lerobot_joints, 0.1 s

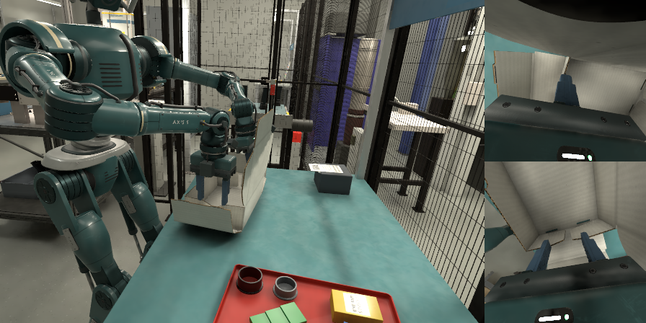R joints 75 30 -90 92 77 -82 -27, 470 -107 86, 0 1 -100, 100 0 0, 59. L joints 74 35 -91 97 65 -76 65, 502 140 87, 21 1 -98, 1 -100 -1, 0. Torso joints 435. Base. Camera 760 -748 442, -30 89 -34, 94 33 5
{"right_j1.pos": 74.7, "right_j2.pos": 29.5, "right_j3.pos": -90.3, "right_j4.pos": 91.5, "right_j5.pos": 76.9, "right_j6.pos": -82.4, "right_j7.pos": -26.9, "right_grip.pos": 54, "left_j1.pos": 74.5, "left_j2.pos": 35.3, "left_j3.pos": -91.3, "left_j4.pos": 96.6, "left_j5.pos": 64.8, "left_j6.pos": -76.4, "left_j7.pos": 65.2, "left_grip.pos": 0, "t1.pos": 435.3, "forward.pos": 0.0, "left.pos": 0.0, "turn_left.pos": 0.0}

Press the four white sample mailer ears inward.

{"right_j1.pos": 74.3, "right_j2.pos": 29.4, "right_j3.pos": -90.6, "right_j4.pos": 90.9, "right_j5.pos": 76.5, "right_j6.pos": -81.8, "right_j7.pos": -27.3, "right_grip.pos": 54, "left_j1.pos": 76.7, "left_j2.pos": 36.4, "left_j3.pos": -89.6, "left_j4.pos": 99.0, "left_j5.pos": 67.1, "left_j6.pos": -79.5, "left_j7.pos": 65.3, "left_grip.pos": 1, "t1.pos": 434.9, "forward.pos": 0.0, "left.pos": 0.1, "turn_left.pos": 0.0}
